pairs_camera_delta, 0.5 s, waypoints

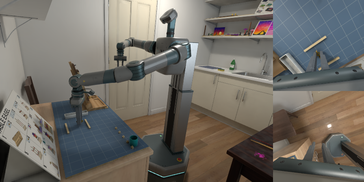R -174 -207 1613, -5 95 31, 100 4 6, 30. L -355 189 942, -6 95 30, 10 30 -95, 14. Base. Camera 1324, 5 -95 -31

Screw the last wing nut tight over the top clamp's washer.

R: position x=+0 y=+0 z=+0 | L: position x=+27 y=-158 z=+133 rotation rx=-14.2 ry=-11.9 rz=+23.0 grip=-14 | base forward=+0 left=+0 turn_left=+0.0
